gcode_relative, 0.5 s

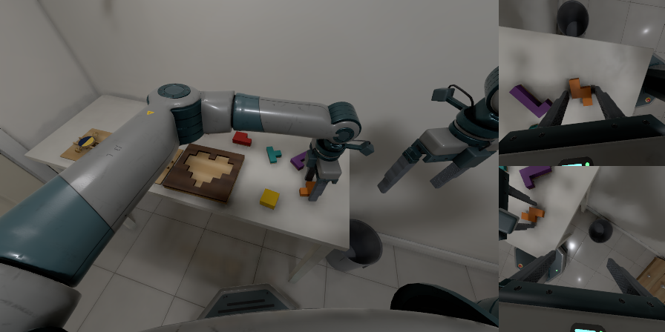R 359 -429 148, 0 0 -100, 0 -100 0, 128. L 449 -236 22, 0 0 -100, -99 12 0, 65. Camera 129 -11 568, 61 -6 -79, -10 -100 0

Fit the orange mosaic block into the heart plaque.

T2 G91 G1 X0.1 Y0.4 Z6.5 A0.0 B0.0 C0.0 S35.2
